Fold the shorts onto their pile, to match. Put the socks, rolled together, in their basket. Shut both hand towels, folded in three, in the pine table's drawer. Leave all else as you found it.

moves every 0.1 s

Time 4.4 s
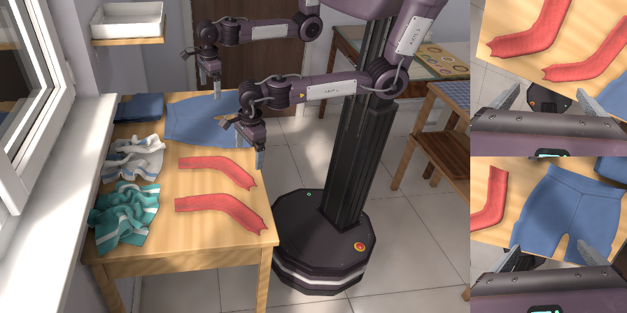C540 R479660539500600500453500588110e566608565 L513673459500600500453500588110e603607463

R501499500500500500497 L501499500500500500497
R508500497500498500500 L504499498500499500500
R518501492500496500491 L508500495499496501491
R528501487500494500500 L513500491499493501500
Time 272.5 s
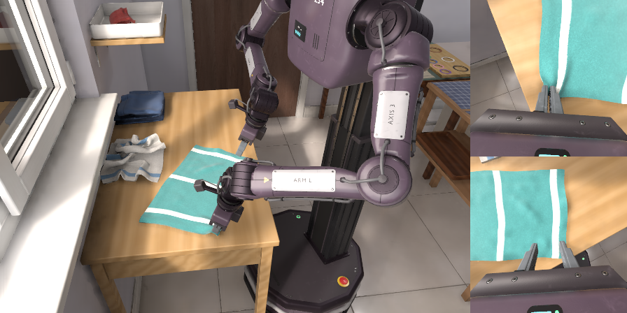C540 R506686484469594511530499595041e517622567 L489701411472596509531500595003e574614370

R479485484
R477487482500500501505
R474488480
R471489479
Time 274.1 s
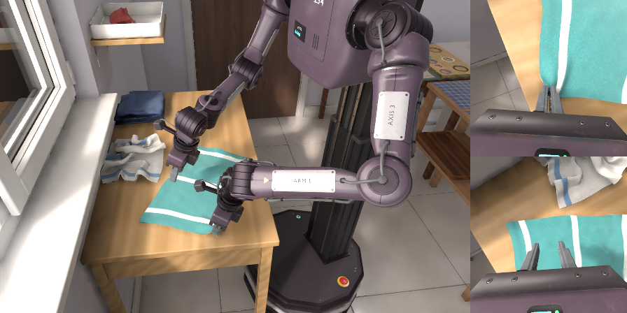C540 R457679442470595512532498595035e512631520 L489701410472596509531500595003e574614370

R473504479
R475504479499500500500
R477506479499499499500
R479508479
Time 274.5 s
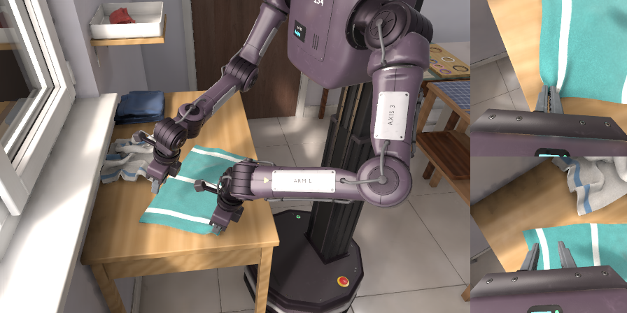C540 R446682432472595511531498595035e508626506 L489701410472596509531500595003e574614370

R481514481499500500500
R483519484
R489519489
R493515493
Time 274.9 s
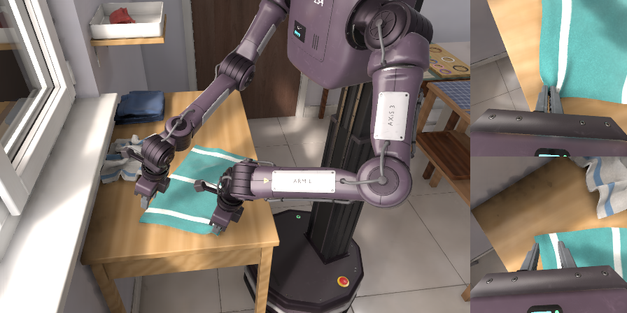C540 R439690425472595511531499595035e505618494 L489701410472596509531500595003e574614370

R497508498
hold
hold
hold
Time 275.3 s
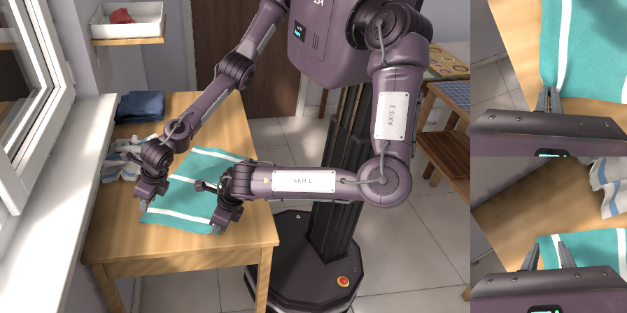C540 R439691425472595510531499595035e504616492 L489701410472596509531500595003e574614370

R500499501
hold
R501500501500499501500
R502502501500496501500
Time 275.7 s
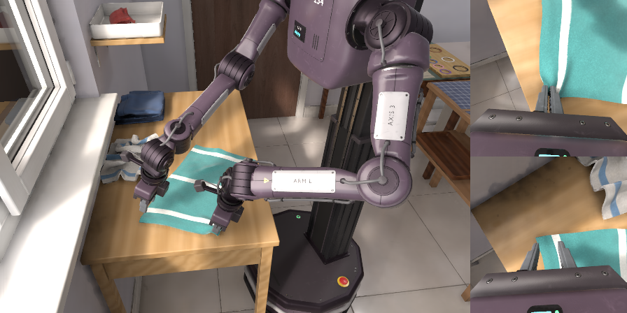C540 R439692425471595510530499595035e504616492 L489701410472596509531500595003e574614370

R501503500500494501500
R500505500500493502500
R499507500501491503500
R500508500501491503500
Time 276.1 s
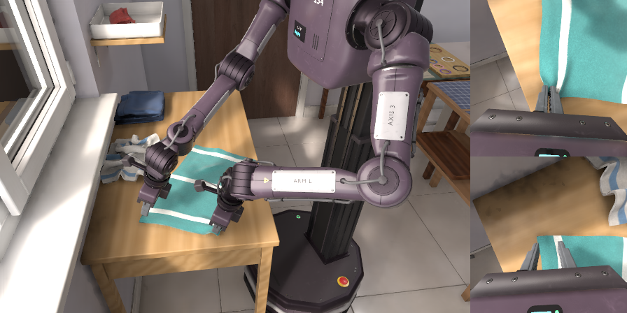C540 R438695424467594507518499598035e504617493 L489701410472596509531500595003e574614370

R500508500500491502500
R501509500500491502500
R501510500500493502500
R501511500500496501500
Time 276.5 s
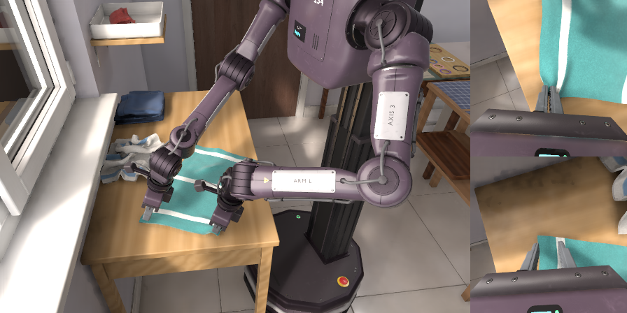C540 R438699424463593503507499600035e504618494 L489701410472596509531500595003e574614370

R501509500
R501506500
R500504501
R501501501500500500497
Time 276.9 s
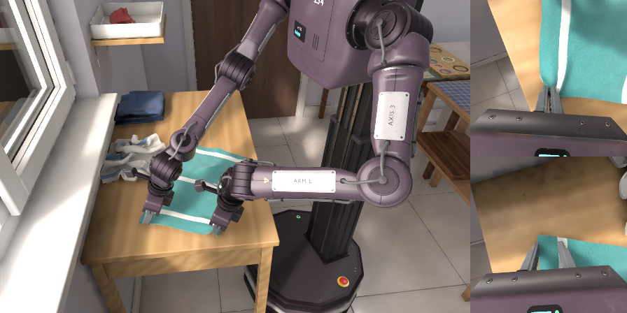C540 R438702423463593503506499600035e504616492 L490701410472596509531500595003e574614370

R501500502500500500509
hold
hold
hold
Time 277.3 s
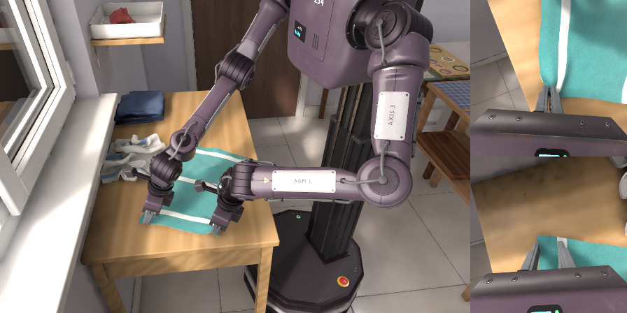C540 R438702423463593503506499600034e504616491 L490701410472596509531500595003e574614370

hold
hold
hold
R501501502
R501502502
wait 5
R501502503500500500495
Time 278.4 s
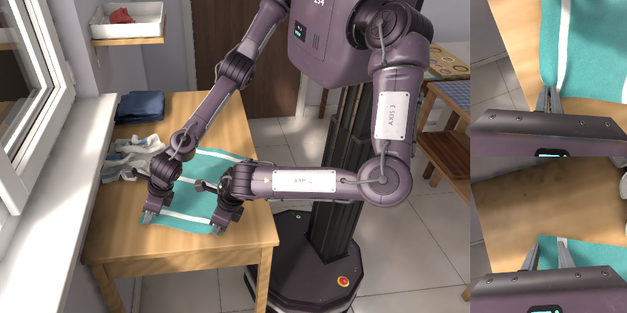C540 R438702423463593503506499600034e504616491 L490701410472596509531500595003e574614370

R501502504
R501502504500500500490
R501502505
R501502505500500500497
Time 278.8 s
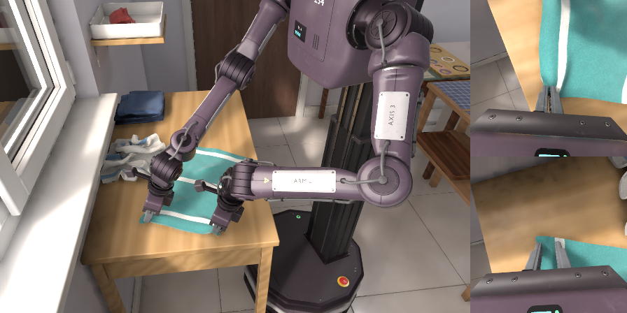C540 R438702423463593503506499600022e504616492 L490701410472596509531500595003e574614370

R501502506
R501503506500500500495
R501503506
R501502506500500499495
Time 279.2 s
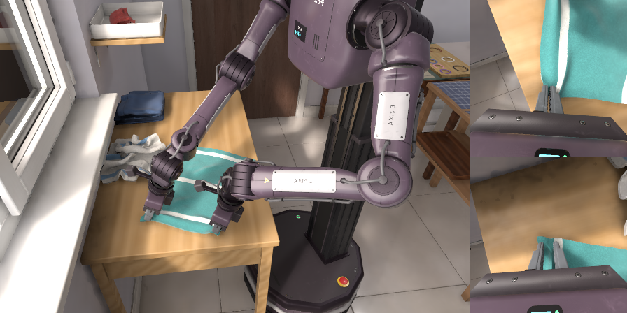C540 R438702424463593503506499600013e505617493 L490701410472596509531500595003e574614370

R501503506
R501503506500500500497
R501502506
R501503506501500500497
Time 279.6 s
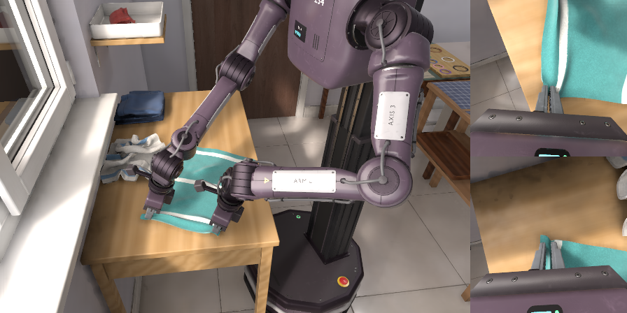C540 R438702425463593502505500600006e505619495 L490701410472596509531500595003e574614370

R501503506
R501503506
R501503507
hold
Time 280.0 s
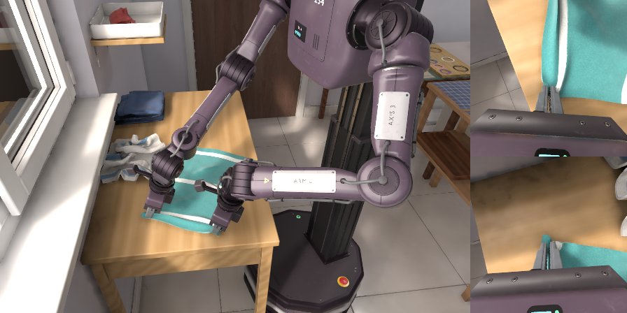C540 R438702426463593502505499600005e505619496 L490701410472596509531500595003e574614370

R500503506
hold
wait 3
R501498506499501499500 L501497501499501500500
R501492507498502499500 L501493502497501500500
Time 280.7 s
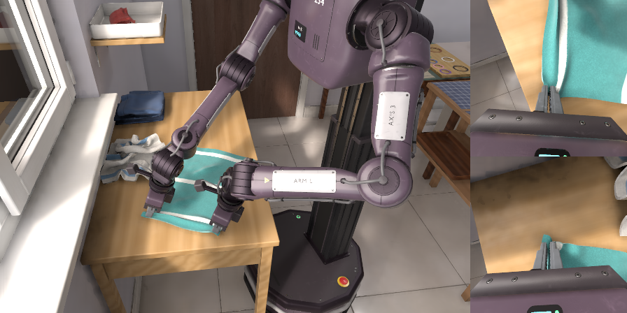C540 R438702426463593502506500600005e505620497 L490701410472596509531500595003e574614370

R501486508496502500500 L502489505496500501500
R502482508495502501500 L503486507496500502500
R504482509496502501500 L504485507496500502500e498496497
R503483510496503500500 L504485506496500501500
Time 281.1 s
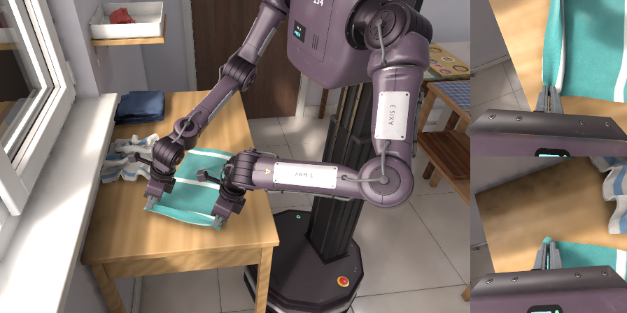C540 R439695429463593497508506599005e507625506 L490695413470595504531506595003e575613369

R503485511496503500500 L504485508496500501500
R503486513496502500500 L505486511496500502500
R504487514496502500500 L506487513496500502500
R504488515496502500500 L505488514496500501500
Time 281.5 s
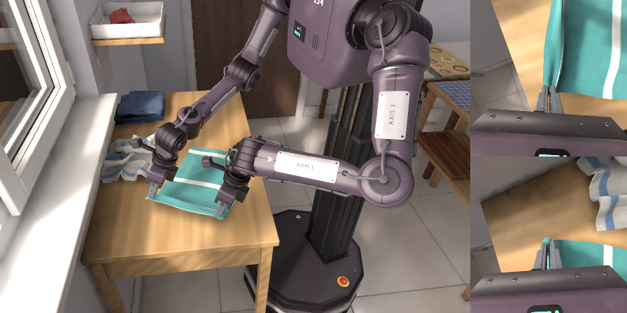C540 R441689434463593493512513598005e510629514 L492689417467594498530513594003e575613369

R505489516496502500500 L505489515496500501500
R505490516496502500500 L505490515496500501500
R505492517496502501500 L506492516496500501500
R505494517496502501500 L507493516496501501500
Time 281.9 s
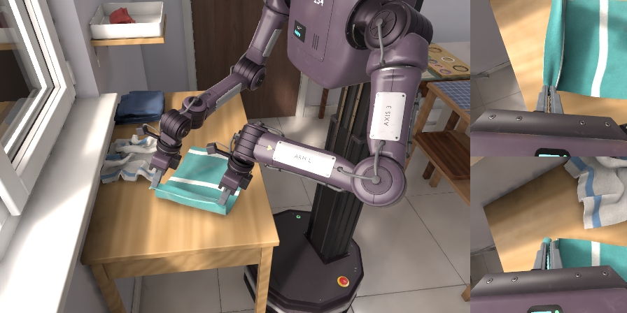C540 R443685441463592488515519597005e516633522 L494685423465594493530518594003e573616372

R505496518497502500500 L507495516496501501500
R506497518497502500500 L507498516496500502500
R506498518496502501500 L507499517497500502500
R506498518496502501500 L507498517497500501500
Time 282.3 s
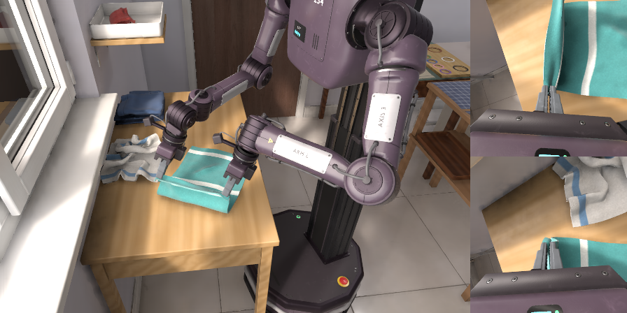C540 R445683449462591484518524595005e522635529 L496684430463592488530524592003e571619375

R506499519497502500500 L507498517496500501500
R506500518497502500500 L507499517496500501500
R506501518496502501500 L507501517496500501500
R505503518496502501500 L507503516496500502500
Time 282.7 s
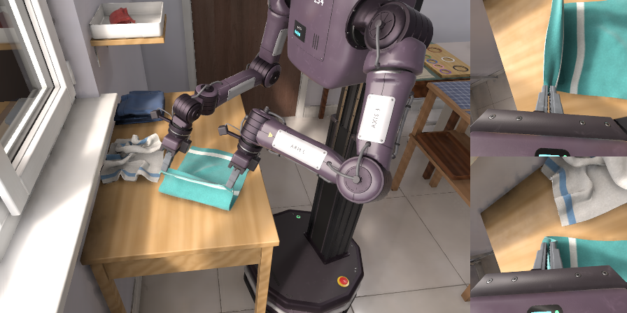C540 R448683457462590480520529593005e530637535 L499683438461591484530529591003e569623381

R505505517496502501500 L506505515496500502500
R505506516496502501500 L506507515496500501500
R505507516496502501500 L506508514496500501500
R505509515496502501500e513500509 L506509513496500502500
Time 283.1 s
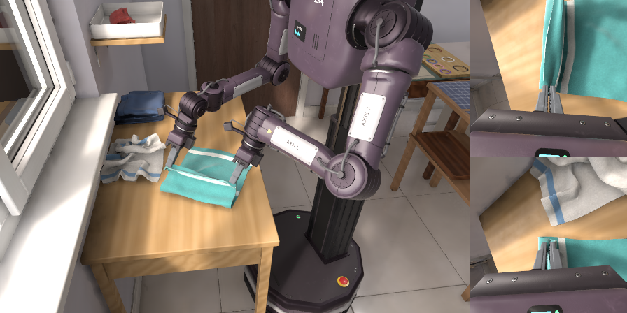C540 R450686464460588475523535591005e538637539 L501686445459589478529535589003e564623384

R505511514496502500500e512499508 L505510512496500502500
R505512514496502500500e513499506 L505512512496500501500
R504513511497502501500e510499505 L505513510497500501500
R503515508498502501500 L504514508498500501500
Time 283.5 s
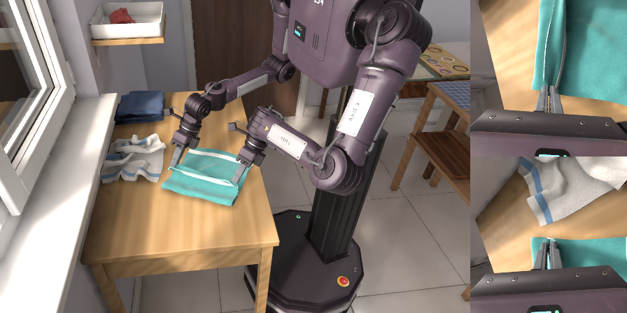C540 R452692470459587472525541588005e544637542 L503691450457586474528541587003e556622388

R502516506498502500500 L503516506
R502516505499503500500 L503518505
R502514503 L502515503500501501500
R501510503500501500500 L501510501
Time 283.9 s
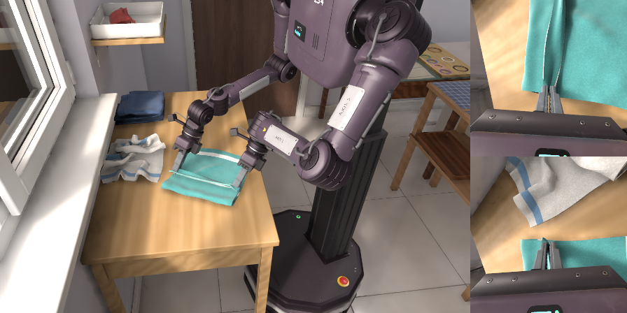C540 R453699472459586471528542586005e545637543 L504698452455585473528542586003e550620390

R501505501 L501505500
hold
hold
hold
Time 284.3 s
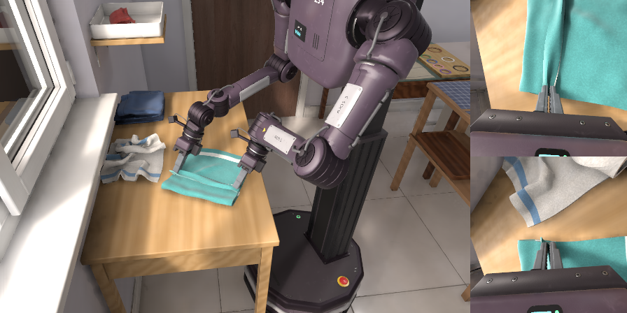C540 R453700472459586471528542586005e545637543 L503699453455585473528542586003e549619390

R501496500 L501498500
R501492501 L502495501
R501492501 L502493501
R501492502500500500506 L502492501499499500514
